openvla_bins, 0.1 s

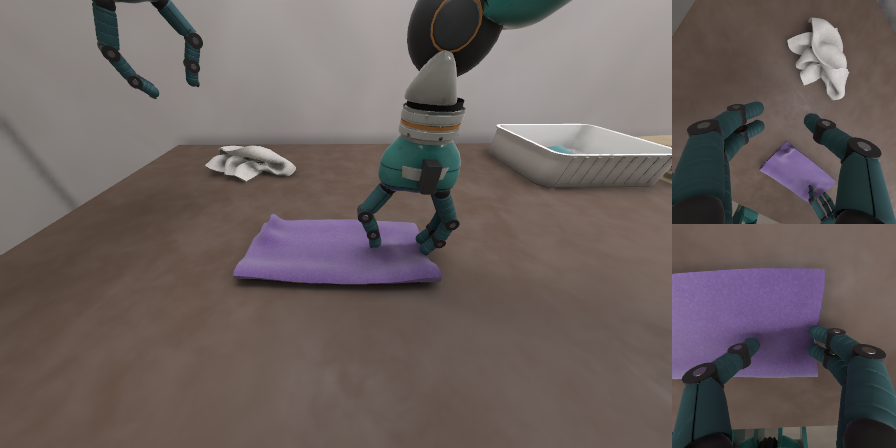R 95 22 329, -1 79 61, 100 2 -2, 54, tips 0 -36 145, 12 35 147, -12 34 147. L -257 -223 346, -3 65 76, 76 -48 44, 44, tips 0 31 145, 12 -30 147, -12 -30 147. Base. Head 0 38. Camera 254, 0 -79 -61

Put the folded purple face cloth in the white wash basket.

127 130 130 128 128 128 109 128 128 128 128 128 128 128 128 128 128 128 128 128 128 128 90 128 128 128 128 128 128 128 128 128 128 128 128 128 128
